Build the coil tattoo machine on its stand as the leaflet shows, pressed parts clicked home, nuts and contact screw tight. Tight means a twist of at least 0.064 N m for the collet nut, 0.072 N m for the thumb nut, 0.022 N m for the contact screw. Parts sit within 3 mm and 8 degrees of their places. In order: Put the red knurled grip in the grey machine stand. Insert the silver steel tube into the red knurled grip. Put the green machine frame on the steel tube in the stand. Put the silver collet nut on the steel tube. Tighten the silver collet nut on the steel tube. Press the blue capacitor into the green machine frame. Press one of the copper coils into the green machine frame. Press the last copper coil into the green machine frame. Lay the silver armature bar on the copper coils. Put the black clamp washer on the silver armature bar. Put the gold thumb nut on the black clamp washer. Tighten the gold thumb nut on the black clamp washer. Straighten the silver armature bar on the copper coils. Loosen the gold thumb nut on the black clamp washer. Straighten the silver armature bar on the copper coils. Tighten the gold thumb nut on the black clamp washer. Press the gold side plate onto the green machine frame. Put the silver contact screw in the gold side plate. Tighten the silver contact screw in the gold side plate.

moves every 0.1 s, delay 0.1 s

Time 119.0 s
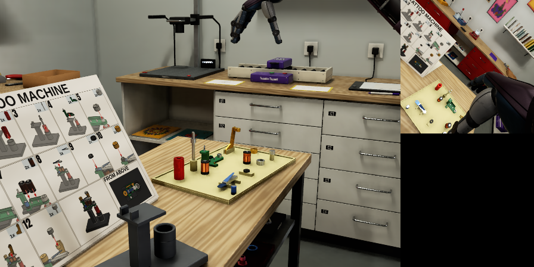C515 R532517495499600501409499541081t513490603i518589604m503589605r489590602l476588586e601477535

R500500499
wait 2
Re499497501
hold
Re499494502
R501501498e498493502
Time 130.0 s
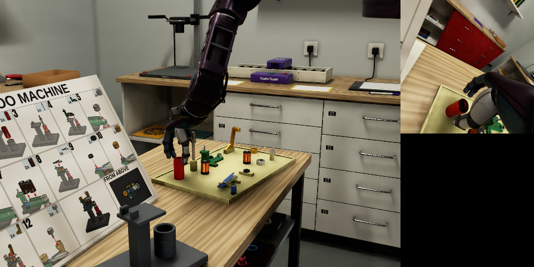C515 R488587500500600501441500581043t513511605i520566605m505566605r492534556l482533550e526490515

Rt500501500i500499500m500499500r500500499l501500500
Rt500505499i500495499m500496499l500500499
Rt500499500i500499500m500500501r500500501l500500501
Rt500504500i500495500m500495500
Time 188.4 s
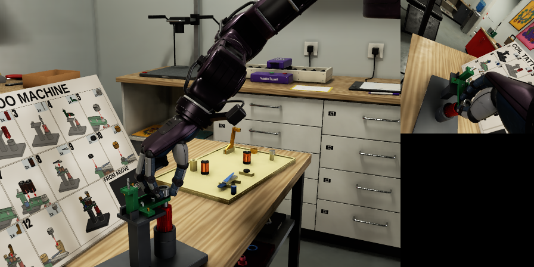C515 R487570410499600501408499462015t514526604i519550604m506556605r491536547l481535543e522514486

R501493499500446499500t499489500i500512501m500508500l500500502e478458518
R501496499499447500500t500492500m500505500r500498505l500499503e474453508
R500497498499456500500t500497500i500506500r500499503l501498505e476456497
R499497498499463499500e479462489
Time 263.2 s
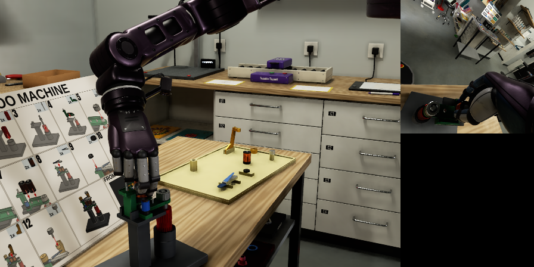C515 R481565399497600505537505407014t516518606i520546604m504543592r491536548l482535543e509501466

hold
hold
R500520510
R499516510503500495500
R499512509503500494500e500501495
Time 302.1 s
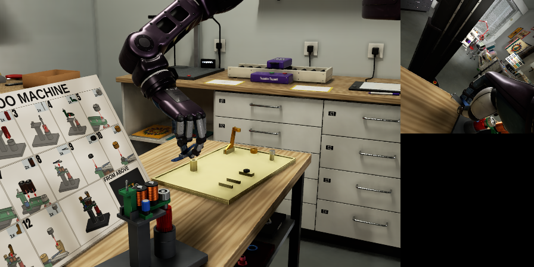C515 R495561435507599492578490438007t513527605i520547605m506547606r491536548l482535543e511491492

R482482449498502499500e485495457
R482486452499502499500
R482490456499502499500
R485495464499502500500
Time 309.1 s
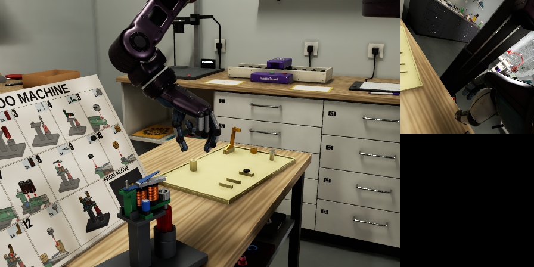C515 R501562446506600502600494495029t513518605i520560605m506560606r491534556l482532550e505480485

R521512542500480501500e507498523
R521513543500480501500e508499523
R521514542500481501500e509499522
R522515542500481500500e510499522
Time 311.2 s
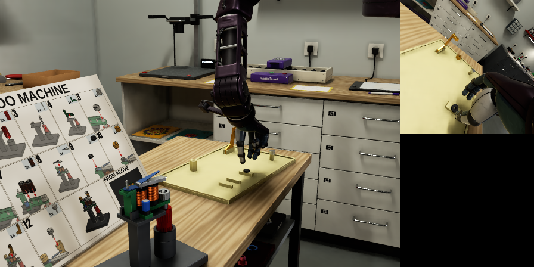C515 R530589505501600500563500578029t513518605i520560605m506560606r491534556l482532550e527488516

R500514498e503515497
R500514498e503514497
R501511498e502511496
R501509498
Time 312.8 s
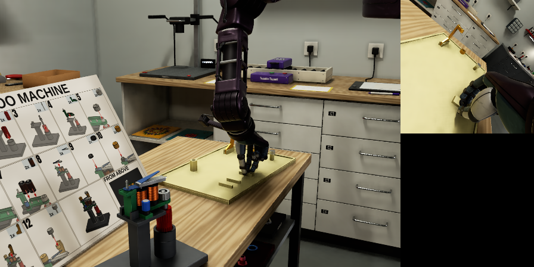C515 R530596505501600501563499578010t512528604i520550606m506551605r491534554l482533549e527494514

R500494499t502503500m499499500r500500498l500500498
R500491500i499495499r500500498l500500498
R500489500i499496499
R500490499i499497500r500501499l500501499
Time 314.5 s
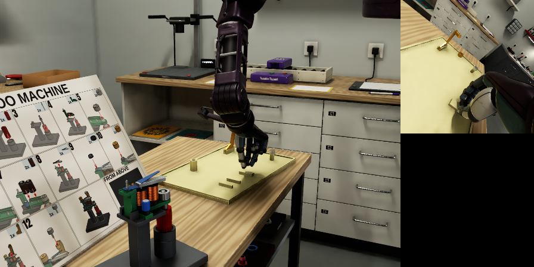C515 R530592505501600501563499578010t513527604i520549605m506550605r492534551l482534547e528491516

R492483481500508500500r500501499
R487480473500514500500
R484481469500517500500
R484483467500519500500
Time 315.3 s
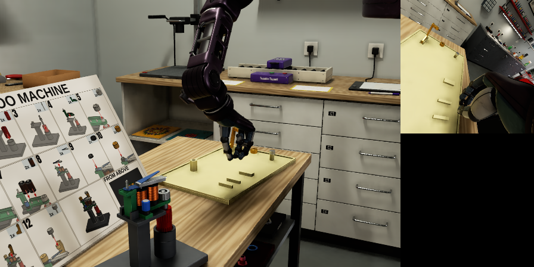C515 R519579484501600500589499546009t512527605i521549606m505550605r492535550l482534545e519486508

R484487465500520500500t501503499i499497499r500500501l500500501
R484486466499520500500t501502499i499498499m500500499r500500502e490496487
R483485466499520500500l500500502e488491484
R483485466500519500500i499498500r500499502e488492484
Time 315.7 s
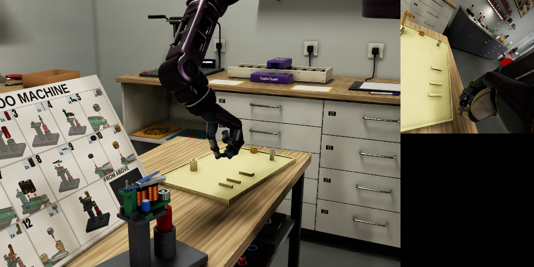C515 R512574470501600500598499519010t512527605i520549605m506550605r492535551l482534546e514484501

R484487466500519500500t502505499i499497500m500499500e491496486
R484487466500520500500t502506499
R483486466500520500500i499496499r500501499l500500499
R484487465500519500500t501505499m500498500
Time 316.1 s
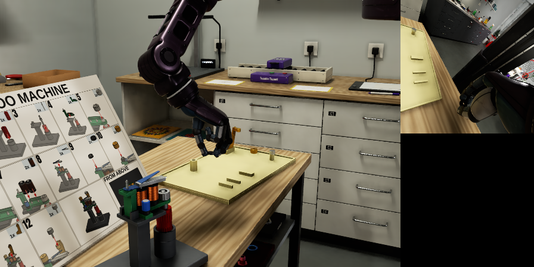C515 R505568456501600500600499492010t513527604i520549606m506550605r492534552l482534547e510483496

R484487465500519501500t500504499
R484487464500519501500r500500499e494497486
R485487463499520500500t500503499m500499499e493496485
R485487464499520500500i500497499r500499500l500500501
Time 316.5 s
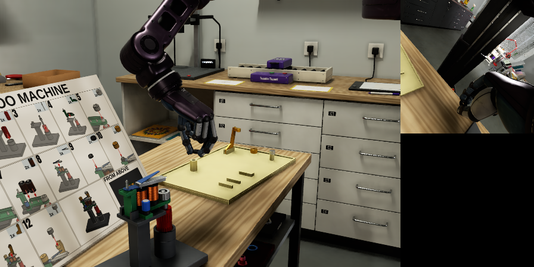C515 R498563442501600500594499465010t513527605i520549606m506550605r492535551l482534546e508483489

R484487464500520500500t500502500m499500500r500500501
R482488464500519501500r500500502
R482489464500519501500l501500501
R482490465500519501500t501502499
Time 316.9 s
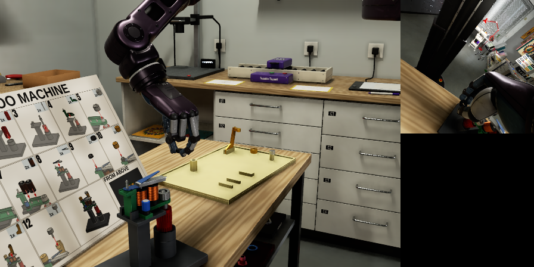C515 R491558428501600499581499441010t512526605i520548606m505550605r492535552l482534547e505482483

R483491465500520500500m501500500r500500501l500499501
R483493465500520500500
R483494466499519501500l500500501
R484495465499519501500t501504499
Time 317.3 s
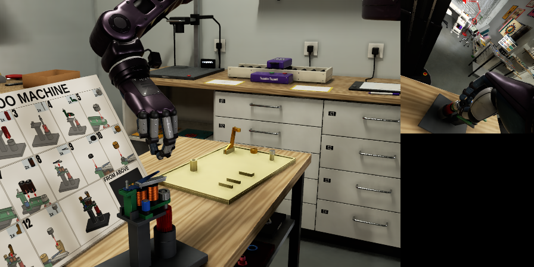C515 R483555414501600500561499421011t512526604i520548606m506550605r492534553l482533548e504483475

R486496466500518501500t501507499i499497499m500498500l501500500
R488498472500515501500t501507498m499498499r500500498l500500498e498498480
R491501479500511501500i499496499
R493506484500507500500t501505499r500500498
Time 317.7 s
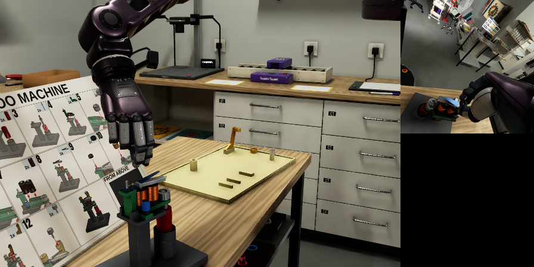C515 R477554401500600499541499409009t513527604i520549606m505550605r492535552l482533547e503483467

R495510487500505500500t501503500
R498507492
R500502496t501504499i499497499m501499500
Rt501504499m501500500r500500501
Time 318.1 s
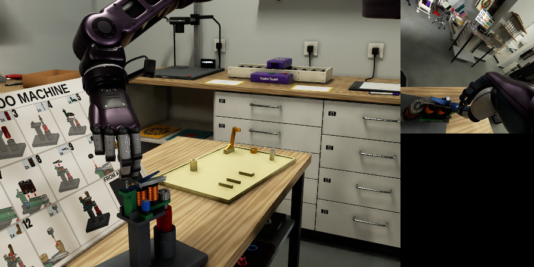C515 R475557397501600499536499407010t513526605i520548606m505549605r492534551l482533547e503485463

Rt501503499l500500501
hold
R501501500i500498499r500500501
R501504500t500502499r500500501l500500501
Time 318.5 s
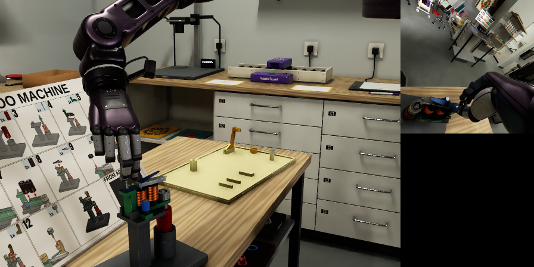C515 R475557397500600499536499407010t513526605i520548606m506550605r492534552l482533547e503486463

R501504500
Rr500500501
Rt501507499i499497499
Rm500499500r500500499l501500499
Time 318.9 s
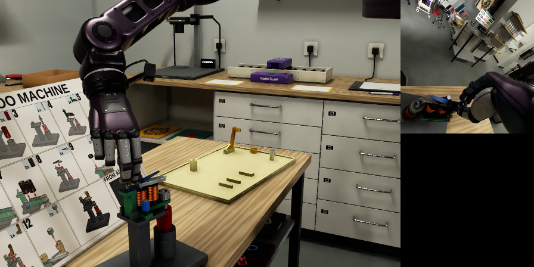C515 R475558397500600499536499407011t512526604i520548606m506550605r492534553l482533548e504486462

Ri499496499r500500498
Rt501505499l500501498
R501500500
R501501500t501504499i499496499
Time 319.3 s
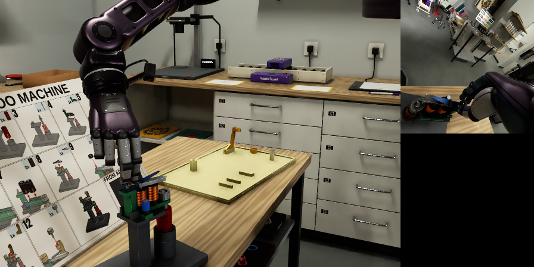C515 R475558397500600499536499407010t513527605i520549606m506550605r492534552l482534547e504486462

R501501500t501503499i499497499
R502501500l501499501
R502502499t501503499i500497499m500499500r500500501
R501503498t501503499l500499502
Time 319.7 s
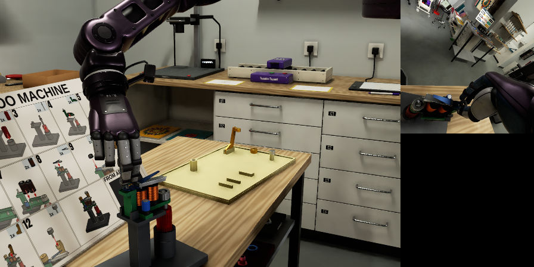C515 R475559398500600499536499407010t513527605i520549606m506550605r492534552l482534547e504487462

Rr500500502
Rt501502500
Ri499498499
hold
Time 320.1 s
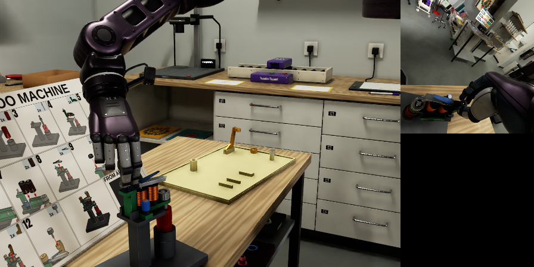C515 R475559397500600499536499407010t513526605i521548606m506550606r492534553l482533548e504488462

hold
Rt500502499l501500501
Rr500500501
R502499500
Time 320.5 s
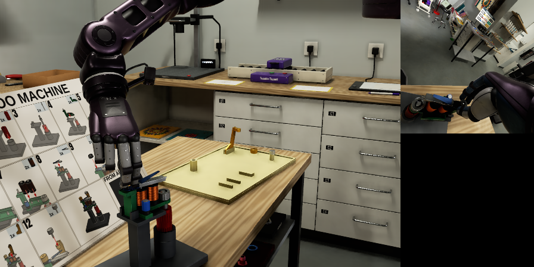C515 R475559397500600499536499407011t513526605i520549606m506550605r492534554l482533549e504488462

hold
Rt501505499
Rt501507499i500497500m499498499r500500499l500500499
Rr500500498l500500498
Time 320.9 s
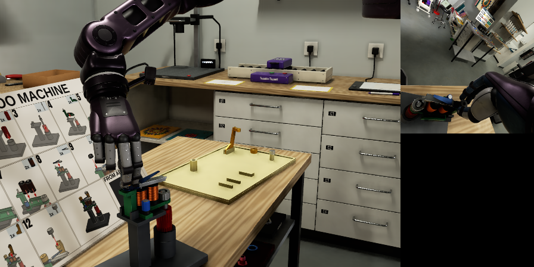C515 R475559397500600499536499407010t513526604i520549606m506550606r492534554l483533549e504487462

Rt501505499i499496499
R501500499t501503499m500499499r500500498
R501502499i499497499
R501504499t500503499
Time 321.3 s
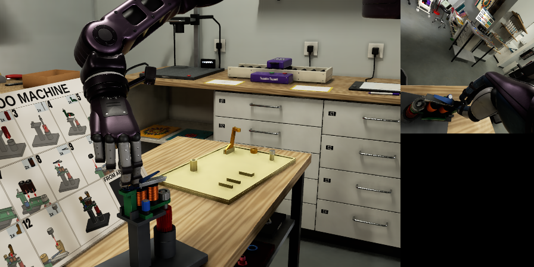C515 R475559398500600499536499407010t513527605i520548606m505550605r492534552l483533547e504488462

R501505499t500503499i500498499r500500501l500500501
R502504499
R502503499t500502499
R501502499t501503499r500500501
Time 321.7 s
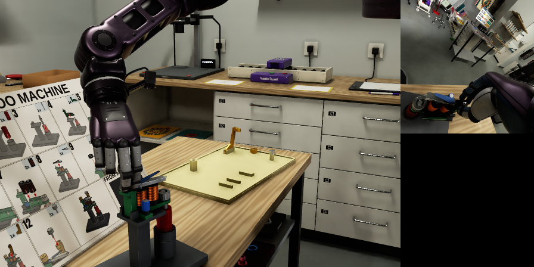C515 R475561397500600499536499407010t512526604i521548606m505550605r492534553l482533548e504489461

R501501500t501506499i499497500
Rt501507499i499497499r500500499l500501499
Ri499496499m500499500r499500498
Rl500500498
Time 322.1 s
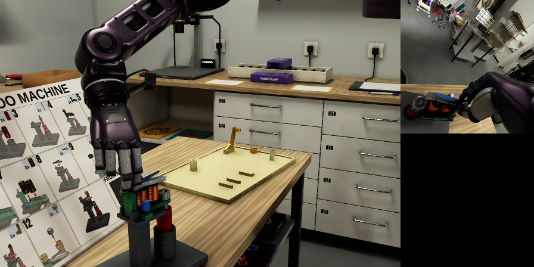C515 R475562398500600499536499407009t513527605i520548606m505550605r492534553l482533548e505489461

Rt501504499i499497499m500499500r500500499l500500499
Rt500501500i500499500r501500500l500500501
Rt500499500i500501500m500501500r501500501l500500501
Rt500497500i500503500m500504500
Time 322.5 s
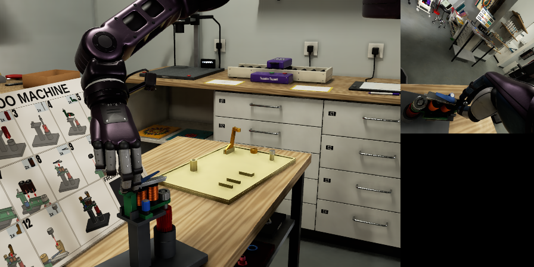C515 R475562398500600499536499407010t513526605i521549606m505550605r492534552l482534547e504489461

Rt500495500i500505500m500506500
Rt500491500i500512499m500511501r499500502l500500501
Rt500495499i500509499m500512501l500500502
Rm500512501
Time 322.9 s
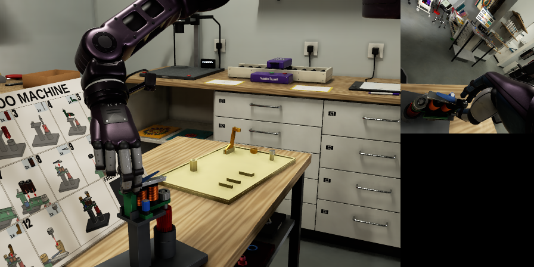C515 R475562398500600499536499407026t512519605i520558605m505558605r492534554l482533548e505489461

R501500498i499501500m500503501r500500502
Rm500498500
Ri500499500m500496500
Rt500500501l500499501
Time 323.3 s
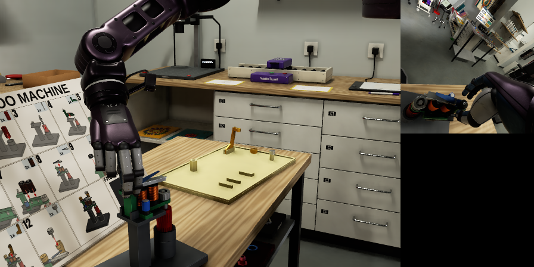C515 R475562397500600499536499407028t513519604i520559605m505560605r492534556l482533549e505489461

hold
hold
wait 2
R502489500t500501500m500499500
R503479502
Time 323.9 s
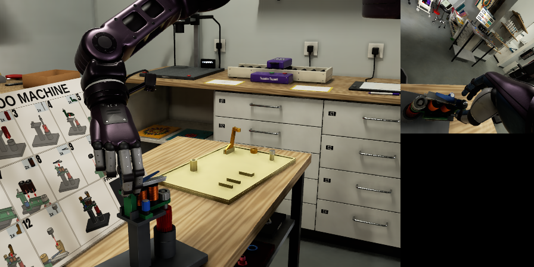C515 R475561397500600499536499407027t513520605i520559605m505559605r492534556l482532550e504489462

R503477504500501500500e495480512
R504482507500503499500
R508483515500507500500
R512483526500511500500
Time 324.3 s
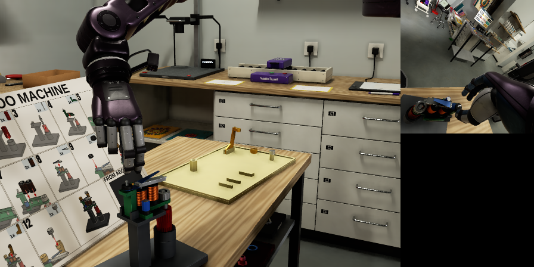C515 R477553401500600499531499405026t513520605i520559605m505559605r492534556l482532550e503481469

R517484540500515500500
R522487550500518500500e510469557
R525490553500520500500e515466555
R525493552500520499500e520470550
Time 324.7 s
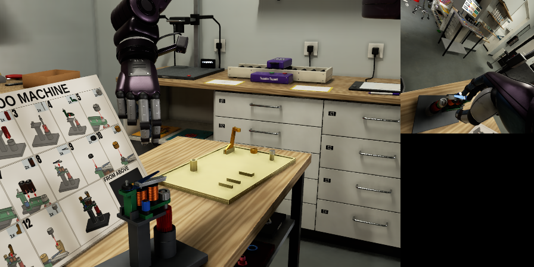C515 R484547420499600499507499400026t513520605i520559605m505559605r492534556l482532550e507468492

R524496551500519499500e524480547
R523500552500519499500e530489550
R523502552500520499500e535498549
R523503551500520499500e544508553
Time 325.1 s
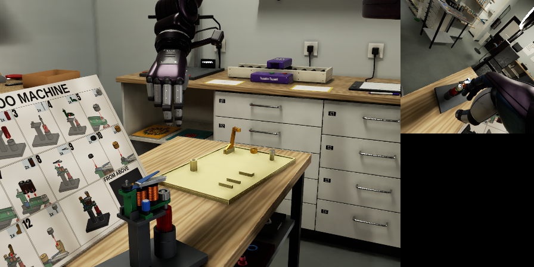C515 R493547441499600499480499402026t513520605i520559605m505559605r492534556l482532550e519462512

R525504551500520499500e554520555
R524503552501520500500
R524505552501519500500e568521542
R525507552501519500500e571518535
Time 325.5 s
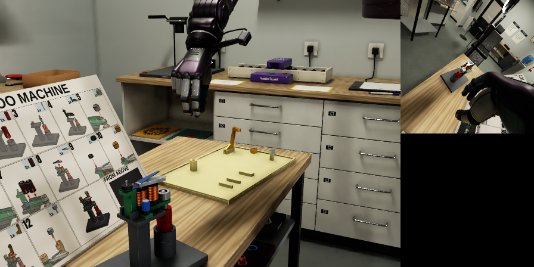C515 R503548462499600498454498411026t513520605i520559605m505559605r492534556l482532550e543470531

R525507554501520500500
R524506553501520500500
R524508551501520500500
R524511550501519500500
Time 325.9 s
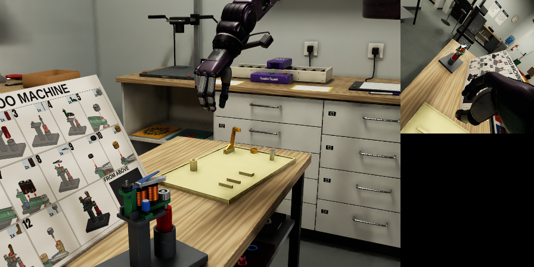C515 R513551484499600499431499428026t513520605i520559605m505559605r492534556l482532550e569472540

R523512550500520500500
R522513549500520499500
R521515548500519499500
R520516548501519500500
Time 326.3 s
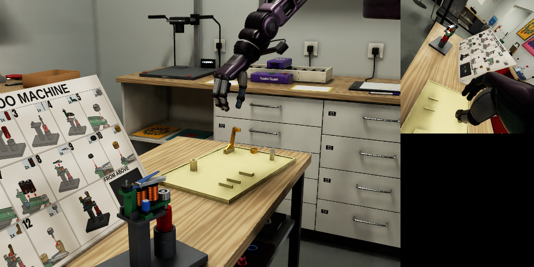C515 R522557504499600499414499450026t513520605i520559605m505559605r492534556l482532550e586469540

R521518549501520500500
R522518548501520500500
R522521548501520500500
R520522544500519500500
